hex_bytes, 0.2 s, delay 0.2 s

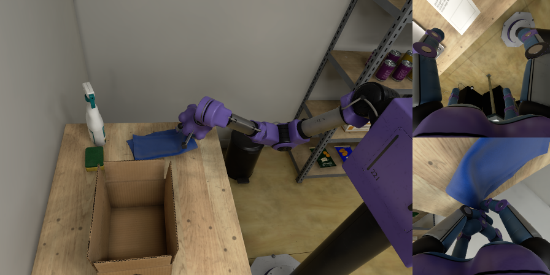R 34 866 848, -24 84 49, -36 -55 76, 0, tips 0 22 146, 10 -1 178, 0 -24 104, -11 0 179. L 352 642 -31, 0 100 0, -21 0 98, 195, tips 0 110 179, 110 0 179, 0 -110 179, -110 0 179. Camera 940, 10 73 68, 99 -13 0

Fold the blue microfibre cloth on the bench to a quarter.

7BC85190688C81280DFF9800800800800800800800800800800800800800801800800800800000800800800800800800800800800800800800
